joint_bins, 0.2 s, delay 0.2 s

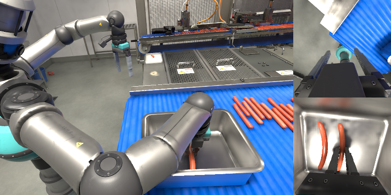R joints 83 89 -87 98 -85 78 -36, 351 -425 28, 12 12 -99, 71 -71 0, 18. L joints 108 16 -89 78 -74 99 -116, 435 6 184, 0 0 -100, 0 -100 0, 80. Torso joints 279. Camera 5 -622 510, 56 63 -54, 71 -70 -8

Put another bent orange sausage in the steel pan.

128 128 128 128 128 128 128 48 128 128 128 128 128 128 128 255 128
